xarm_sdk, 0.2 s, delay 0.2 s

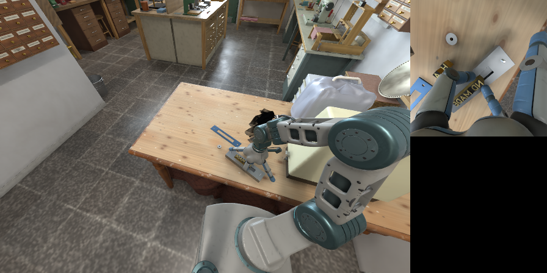R 391 5 46, 0 0 -100, -82 57 0, 25, tips 0 -22 158, 124 0 138, 0 22 157, -124 0 138. Camera 14 175 726, 60 10 -79, 17 -99 0
arm.set_servo_cartesian([391.0, 5.3, 46.5, 180.0, -0.1, -124.5])
arm.set_gripper_position(130)
arm.move_thumb(0.0, -22.0, 157.7)
arm.move_index(124.0, 0.0, 138.2)
arm.move_middle(0.0, 21.6, 157.3)
arm.move_ring(-124.1, 0.0, 138.1)

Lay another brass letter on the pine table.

arm.set_servo_cartesian([391.0, 5.3, 44.4, 180.0, 0.0, -124.5])
arm.set_gripper_position(0)
arm.move_thumb(0.0, -15.2, 155.8)
arm.move_index(123.6, 0.0, 138.4)
arm.move_middle(0.0, 10.9, 155.5)
arm.move_ring(-124.1, 0.0, 138.3)
